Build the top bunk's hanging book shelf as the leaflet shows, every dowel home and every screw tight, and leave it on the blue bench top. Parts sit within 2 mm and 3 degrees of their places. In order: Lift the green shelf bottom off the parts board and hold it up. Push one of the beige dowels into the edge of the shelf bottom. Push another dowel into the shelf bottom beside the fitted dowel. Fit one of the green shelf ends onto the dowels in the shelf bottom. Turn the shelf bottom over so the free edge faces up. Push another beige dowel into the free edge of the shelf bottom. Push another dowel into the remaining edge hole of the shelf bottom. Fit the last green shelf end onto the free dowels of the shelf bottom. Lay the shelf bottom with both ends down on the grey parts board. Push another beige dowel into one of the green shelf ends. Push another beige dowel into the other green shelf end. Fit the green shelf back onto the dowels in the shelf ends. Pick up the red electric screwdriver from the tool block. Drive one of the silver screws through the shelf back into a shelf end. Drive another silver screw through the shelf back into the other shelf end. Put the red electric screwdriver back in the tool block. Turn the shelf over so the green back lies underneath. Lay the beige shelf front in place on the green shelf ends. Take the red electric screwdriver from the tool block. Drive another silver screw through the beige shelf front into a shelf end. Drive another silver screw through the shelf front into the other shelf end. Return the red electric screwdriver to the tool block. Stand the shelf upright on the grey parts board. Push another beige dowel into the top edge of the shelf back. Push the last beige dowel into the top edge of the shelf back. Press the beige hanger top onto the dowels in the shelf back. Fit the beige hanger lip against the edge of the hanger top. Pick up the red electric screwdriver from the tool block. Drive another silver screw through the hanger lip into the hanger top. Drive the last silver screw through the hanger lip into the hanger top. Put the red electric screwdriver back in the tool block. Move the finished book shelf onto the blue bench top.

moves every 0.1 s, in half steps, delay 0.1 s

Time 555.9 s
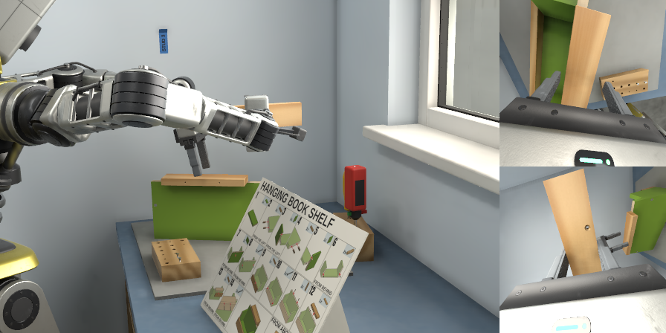C513 R502559633496500600500600500049e456537529 L467604695521598496483500401080e384546697

hold
hold
L489494502499500493520
R497500503 L474484502498498483500
R482498522500500508500 L460472504497498476500
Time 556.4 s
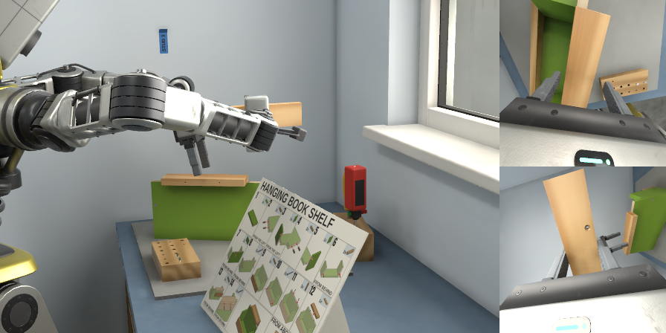C513 R502559633496500600500600500049e456537529 L466603695524597496483500401097e379544704

R464498544499500520500 L456470502494498473500
R446502566499500528500 L466490501497500479500
R437504577498500537500 L480512499498500489500
R437512577498500548500 L492516497
R443522568498500557500 L499508499499500499500
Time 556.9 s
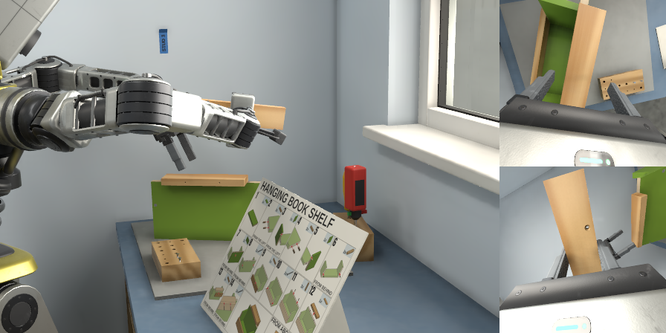C513 R490559648496500600476597499049e461541532 L458600696541591494485500401100e365542715

R458532552497500565500 L500502500
R470542536497500568500
R476546527497500571500
R481546523497500571500
R481548523496498572500
